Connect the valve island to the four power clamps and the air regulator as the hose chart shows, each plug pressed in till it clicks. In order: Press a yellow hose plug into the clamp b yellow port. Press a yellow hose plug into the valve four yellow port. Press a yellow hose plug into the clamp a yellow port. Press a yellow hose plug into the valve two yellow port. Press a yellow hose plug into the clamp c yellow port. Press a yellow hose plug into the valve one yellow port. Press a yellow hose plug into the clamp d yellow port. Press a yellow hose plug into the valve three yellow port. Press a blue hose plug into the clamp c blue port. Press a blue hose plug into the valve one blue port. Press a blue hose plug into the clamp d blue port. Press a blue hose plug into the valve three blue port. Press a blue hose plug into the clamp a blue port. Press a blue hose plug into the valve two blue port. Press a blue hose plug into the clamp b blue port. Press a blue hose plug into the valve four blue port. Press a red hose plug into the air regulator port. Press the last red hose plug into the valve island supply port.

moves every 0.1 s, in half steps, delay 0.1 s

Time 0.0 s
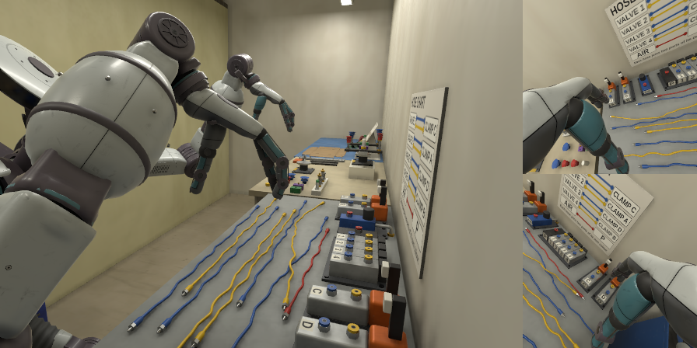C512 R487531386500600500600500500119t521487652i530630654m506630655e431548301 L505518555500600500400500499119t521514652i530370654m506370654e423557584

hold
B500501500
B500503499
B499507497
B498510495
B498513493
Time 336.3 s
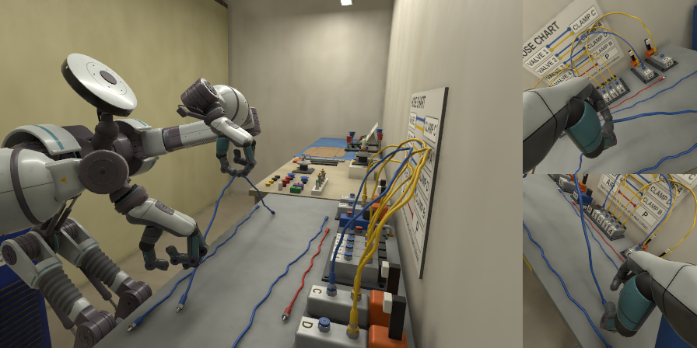C512 R452583404500600500599500512013t524534633i526581635m508554593e320546362 L481540470505600498405505532000t524453634i528434636m509445579e479514589

L499436497e491466489
R501500503 L499448497e492470493
L501462498
L500476500
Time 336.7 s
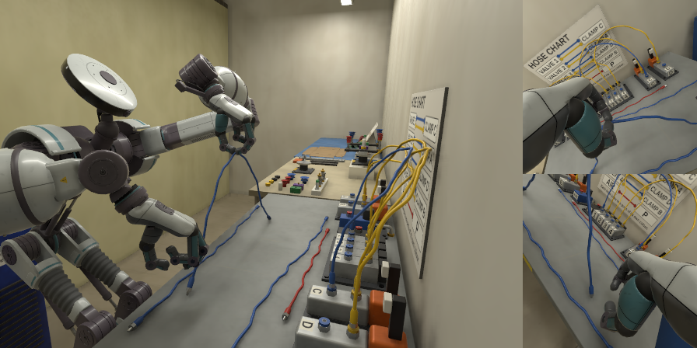C512 R453583404500600500599500512013t524535633i526582635m509554593e321546362 L481527469505600498405505531000t524453634i528434636m509444578e477508587

L500488500
hold
hold
hold
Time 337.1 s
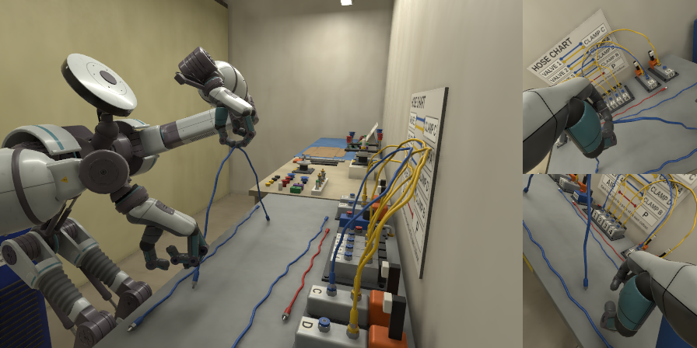C512 R452583404500600500599500512013t524535633i526582635m509554593e321546362 L481525469505600498405505531000t524453634i528434636m509444578e477507586

hold
hold
hold
hold
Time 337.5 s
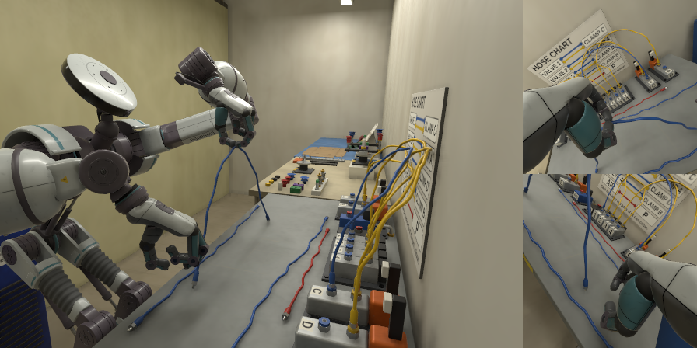C512 R452583404500600500599500512013t524535633i526582635m509554593e321546362 L481525469505600498405505531000t524453634i528434636m509444578e477507586

R503506505500506500500
R506512513497514501500
R509516518496522501500
R512518521496526501500
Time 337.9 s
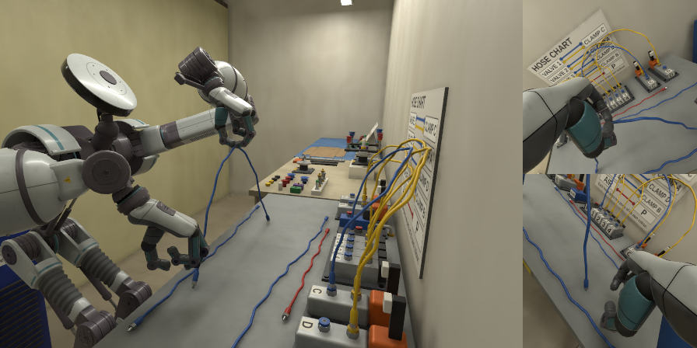C512 R454585406500600498600500502013t524535633i526582635m509554593e323546362 L481525469505600498405505531000t524453634i528434636m509444578e477507586

R513522525496528501500
R512526527495532503500e543504498
R512526527493532502500
R514524526494528500500
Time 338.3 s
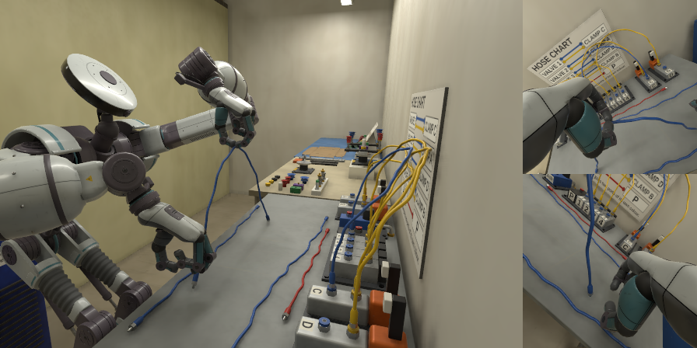C512 R456591412498600496598501479013t524535633i526582635m509554593e332548362 L481525469505600499405505531000t524453634i528434636m509444578e477507586

R515528530496522501500
R513534532496516501500
R510530527 L500500500
R506522519
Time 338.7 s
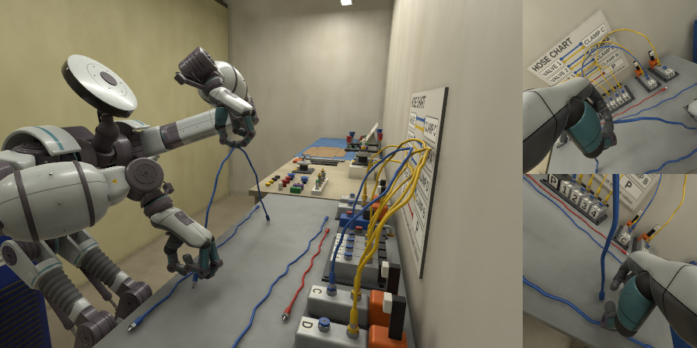C512 R459597417497600494594500467013t524535633i526582635m509554593e342551362 L481525469505600498405505531000t524453634i528434636m509444578e477507586

R501510509500500500500
hold
R500500500
hold
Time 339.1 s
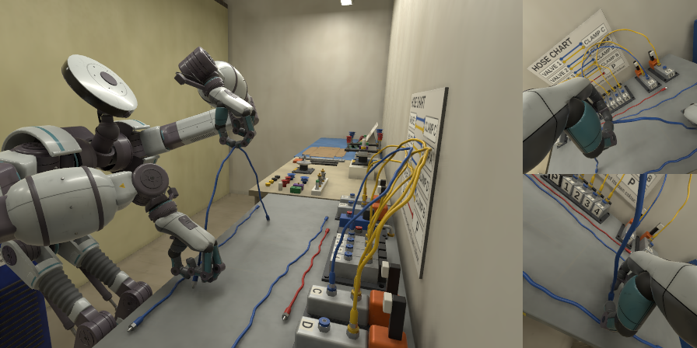C512 R459599419497600493594500467013t524535633i526582635m509554593e343552363 L481525469505600498405505531000t524453634i528434636m509444578e477507586

Rt500501500i500498500
R502500501t500505500i500495500
R501498503
Ri500495500
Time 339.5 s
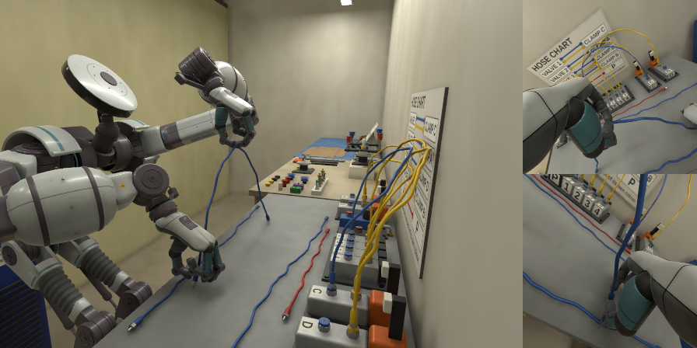C512 R459599419497600493594500467008t524538633i526578635m509554593e343552363 L481525469505600498405505531000t524453634i528434636m509444578e477507586

Ri500495500
Ri501495500
Rt500502500i501495500
Rt500503500i501495500
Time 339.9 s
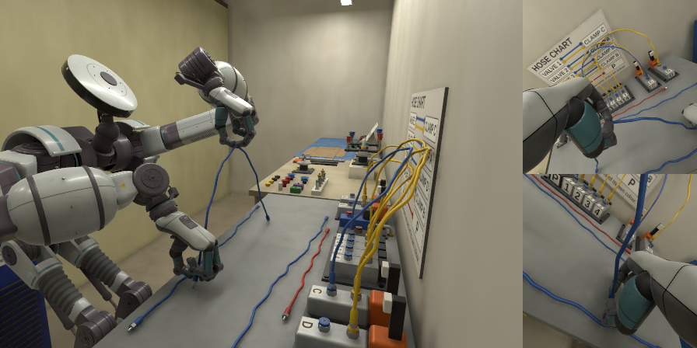C512 R459598419497600493594500467003t524540633i527572635m509554593e343552363 L481525469505600498405505531000t524453634i528434636m509444578e477507586

Rt500504500i500495500
Rt500501499i500499499
Rt501505497i501495497m500500497
Rt502509495i502492494m500499496
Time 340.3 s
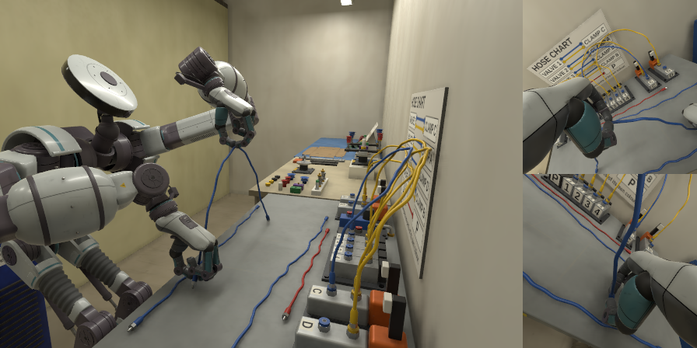C512 R459598419497600493594500467000t524542633i527570635m509554592e343552363 L481525469505600498405505531000t524453634i528434636m509444578e477507586

Rt502510496i502490495
Rt502510496i502490495m500500496
Rt501510496m500500496
Rm500500496
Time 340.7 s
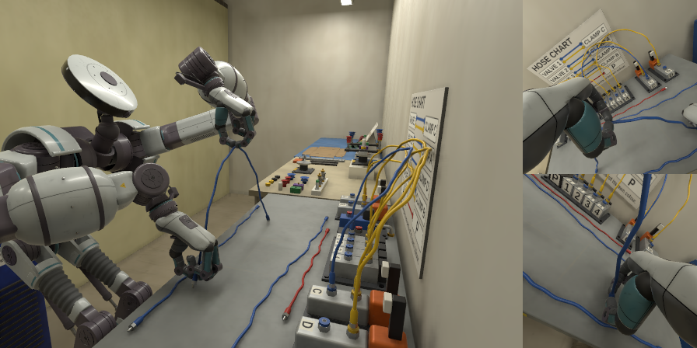C512 R459598419497600493594500467000t524542632i528570635m509554586e343552363 L481525469505600498405505531000t524453634i528434636m509444578e477507586

Rm500500496
R500498500 L501500498
R503486497501502498500m500500496 L506498494
R509472492503504499500 L513496487501498498500
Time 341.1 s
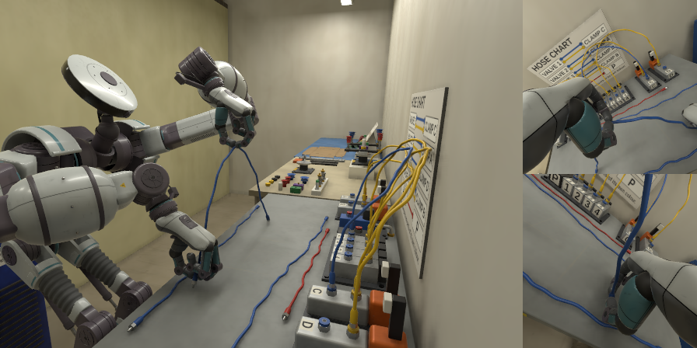C512 R460597419498600494594500466000t524543632i528570635m509554583e343551363 L481525469505600498405505531000t524453634i528434636m509444578e477507586

R513456487504504499500m500501497 L520494479
R516442482505506497500 L525494475
R523430476506510494500 L530494468500498500500e498492474
R532426468508512494500t502510496m500501498 L536492463e496486469
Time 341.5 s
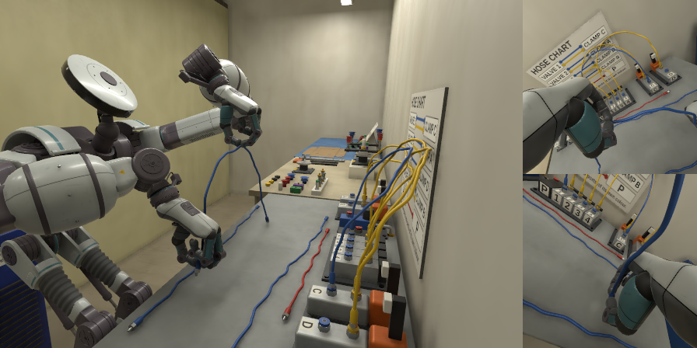C512 R464585415500600498592499462000t524543632i528570635m509555580e344548363 L487524463505600499405505530000t524453634i528434636m509444578e476506581

R547438455510516491500 L541488459499498497500e496490463
R560460442512520489500 L545490454499496497500e496496461
R569478433515522488500 L548490451499496497500
R572488429515522486500 L549488449499496496500
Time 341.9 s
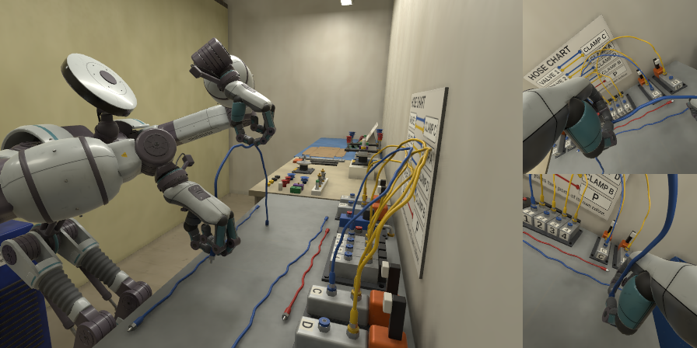C512 R476575404507600507586497449000t524543632i528570635m509556578e348547363 L496521454505600499404506528000t524453634i528434636m509444578e475504572

R572496429515524486500 L549486449
R570496429515524486500e526506505 L549486449499498497500
R572496429515524486500e528504505 L548486453499496497500
R572496429513524485500e534506507 L543488455
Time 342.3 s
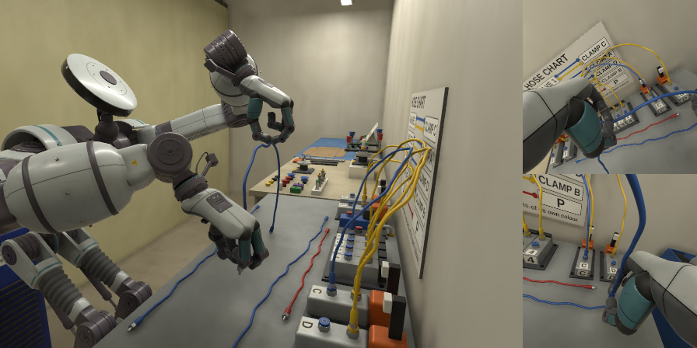C512 R492574389518597517575498434000t524543632i528570635m509556578e354548364 L507518443506600499403506525000t524453634i528434636m509444578e473503560

R568498434513522485500 L537488460497498495500
R561496438513520487500 L532492467e489490465
R553496450510518489500 L528490474499498497500
R543498460508516490500 L522490478499498497500
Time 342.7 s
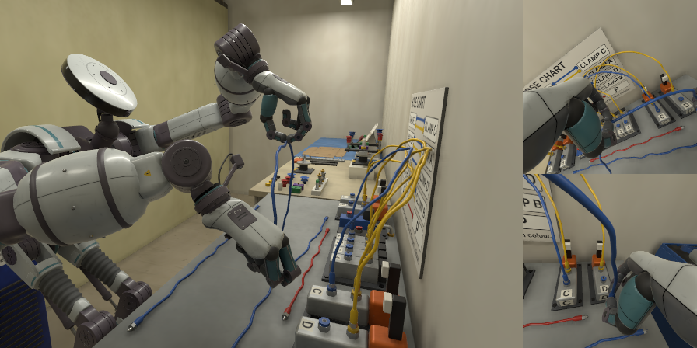C512 R506573376529593524565499424000t524543632i528570635m509556578e362550366 L514516435507600499403507524000t524453634i528434636m509444578e470501551

R531500470504512493500 L516494482
R522500478502508494500 L513496487
R512500489 L506498494
hold
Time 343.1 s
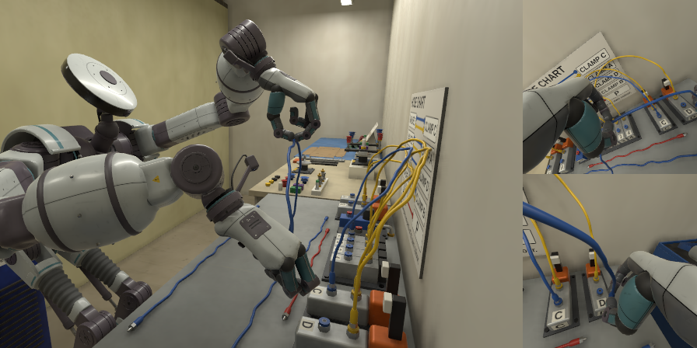C512 R512573371533591525560500420000t524543632i528570635m509556578e365551367 L517515433508600499403508523000t524453634i528434636m509444578e469501547

hold
hold
R516506497 L511508498
R534512494499500502500 L525516494
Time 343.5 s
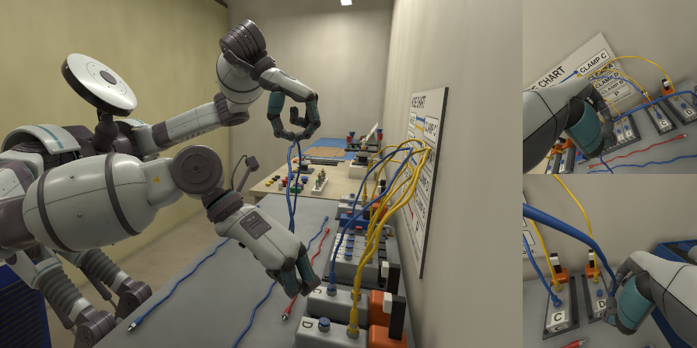C512 R513573371534591524560499420000t524543632i528570635m509556578e366551368 L518516432508600499403508523000t524453634i528434636m509444578e469502547

R544516494 L536524493
R549516493499502502500e543500517 L539526492
R542518493497502501500e539498515 L534524494
R532516494 L527518496
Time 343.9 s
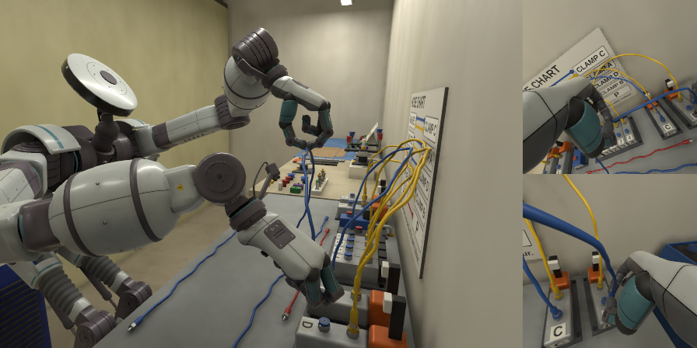C512 R523577369532592523560500420000t524543632i528570635m509556578e376552371 L526522431508600499403508523000t524453634i528434636m509444578e470505545

R518518496497500501500 L520514496
R507516498 L514510496
R502514501 L509508497
R500510500 L507504498
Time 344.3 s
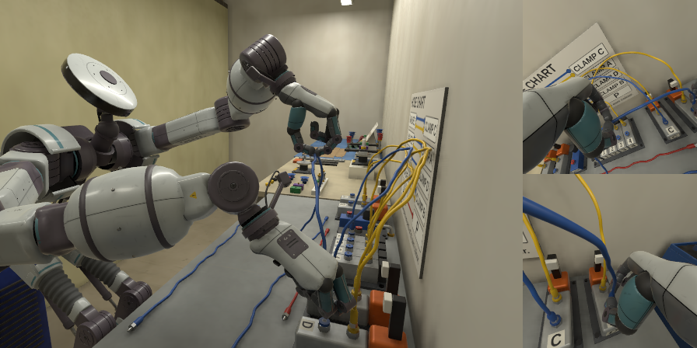C512 R525580368531592523560499420000t524543632i528570635m509556578e378553372 L529524430508600499403508523000t524453634i528434636m509444578e470507543

R498510499 L507504498
R498510499 L506504500
R500508500 L504504499
L503502499
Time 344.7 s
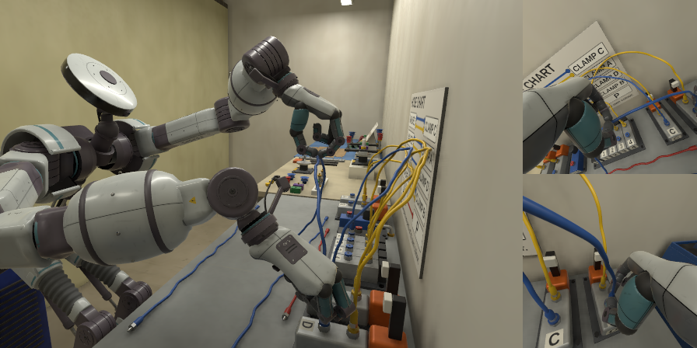C512 R525582368532592522560499420000t524543632i528570635m509556578e378554372 L531524430508600499403508523000t524453634i528434636m509444578e470507543

R502506501 L503502499
hold
hold
hold
hold
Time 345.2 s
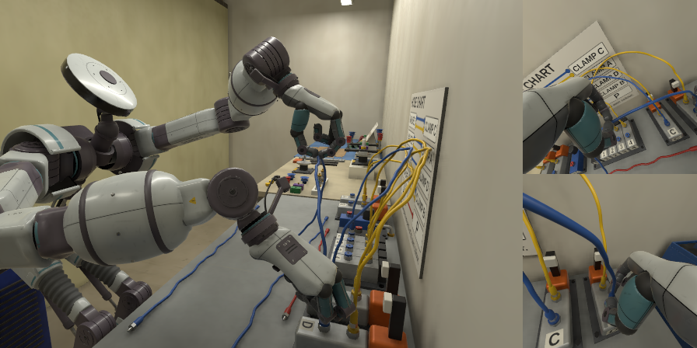C512 R525582368532592522560499420000t524543632i528570635m509556578e378554372 L531524430508600499403508523000t524453634i528434636m509444578e470508543

L501502498
hold
L503502499
hold
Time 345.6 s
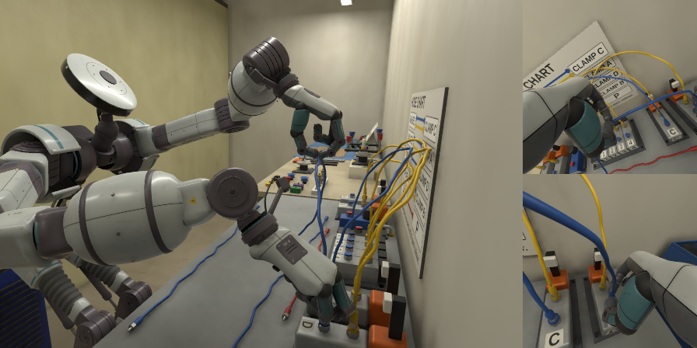C512 R525582368532592522560499420000t524543632i528570635m509556578e378554372 L531525430508600499403508523000t524453634i528434636m509444578e470508543

hold
Rt503510496i501489494 L501500498
R500506500t503512495i501487492
R500510500t503513495i502487492
